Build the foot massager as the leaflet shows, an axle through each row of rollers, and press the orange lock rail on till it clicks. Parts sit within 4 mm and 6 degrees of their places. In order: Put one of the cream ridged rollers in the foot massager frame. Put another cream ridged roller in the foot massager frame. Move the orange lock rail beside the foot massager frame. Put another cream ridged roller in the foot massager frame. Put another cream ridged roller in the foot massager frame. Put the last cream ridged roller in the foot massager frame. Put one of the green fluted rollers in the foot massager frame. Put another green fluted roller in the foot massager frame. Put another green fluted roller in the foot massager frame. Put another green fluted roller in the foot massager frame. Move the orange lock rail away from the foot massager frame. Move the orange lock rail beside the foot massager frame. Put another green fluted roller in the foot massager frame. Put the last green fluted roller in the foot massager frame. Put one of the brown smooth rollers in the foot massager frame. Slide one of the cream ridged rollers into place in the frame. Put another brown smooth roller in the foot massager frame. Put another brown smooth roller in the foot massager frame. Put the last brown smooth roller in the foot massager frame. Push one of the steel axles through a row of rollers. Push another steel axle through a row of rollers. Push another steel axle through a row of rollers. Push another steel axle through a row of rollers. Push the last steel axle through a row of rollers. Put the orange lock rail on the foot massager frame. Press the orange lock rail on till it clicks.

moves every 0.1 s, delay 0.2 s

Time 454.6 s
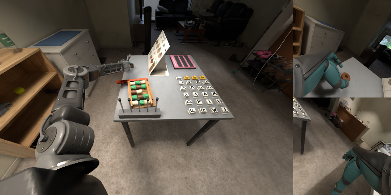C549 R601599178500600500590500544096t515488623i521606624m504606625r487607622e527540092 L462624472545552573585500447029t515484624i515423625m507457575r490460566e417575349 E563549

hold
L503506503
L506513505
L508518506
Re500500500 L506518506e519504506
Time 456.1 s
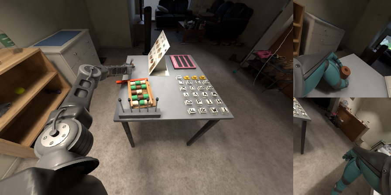C549 R601599178500600500590500544096t515488623i521606624m504606625r487607622e528540092 L465633476545551573585500448029t515483624i515423625m507457575r490460566e429576353 E563549

Lt500501500i499499500m500500501
Lm500500501
Lt500496500i500505500m500500501
Lt500496500i500505500
Li500505500
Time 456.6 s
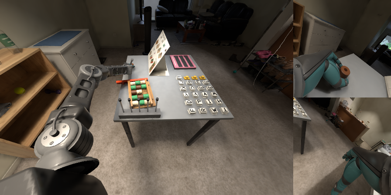C549 R601599178500600500590500544096t515488623i521606624m504606625r487607622e528540092 L466634477545551573585500448025t515481624i515425625m506457575r490460566e429577353 E563549

Lt500501500i500501500
Lt500495499i500506499m500500499
Lt501489498i502511497m500500497r500500497
Lt501485497i502515496
Li502513497m500500497r500500497
Lm500500497r500500497
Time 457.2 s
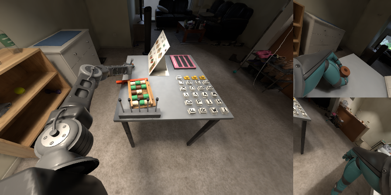C549 R601599178500600500590500544096t515488623i521606624m504606625r487607622e528540092 L466634477545551573585500448018t515477624i516432625m506457572r490460563e429577353 E563549

Lt501486497m500500497
Li501513497m500500497r500500497
L500499500m500500497r500499497
L500492499
L501483498m500500497r500499498
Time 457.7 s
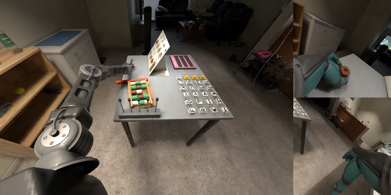C549 R601599178500600500590500544096t515488623i521606624m504606625r487607622e528540092 L466634477545551573585500448018t515477624i515432625m506457568r490460560e429577353 E563549

L501474497
L501469495m500500497r500499498
L502465490498502503500
L505466484496503506500
L509475478494505509500m500499499r500499499
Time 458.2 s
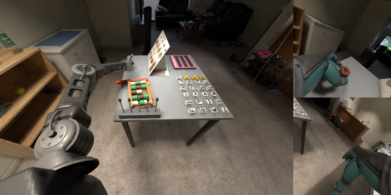C549 R601599178500600500590500544096t515488623i521606624m504606625r487607622e528540092 L466621474545552572585501447018t515477624i515432625m507457564r490458556e421574351 E563549

L513486474492506512500
L515494471491507514500
L515495470490508514500
L515496470490508514500
L514496471490507515500
